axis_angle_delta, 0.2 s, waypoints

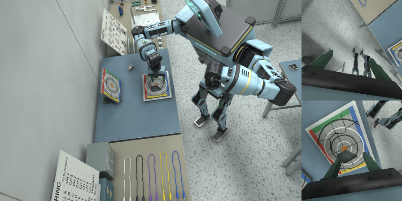R 410 -183 952, 0 0 -100, -66 75 0, 66. L 418 271 1172, -1 0 -100, 0 -100 0, 110. Base. Camera 985 688 2158, -29 -52 -80, -75 64 -15

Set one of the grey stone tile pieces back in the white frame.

right position: -0.9 3.3 -0.3; rotation: 0.00 -0.01 1.00 9.7
left position: 0.0 0.0 0.0
base: 0.0 0.0 0.0
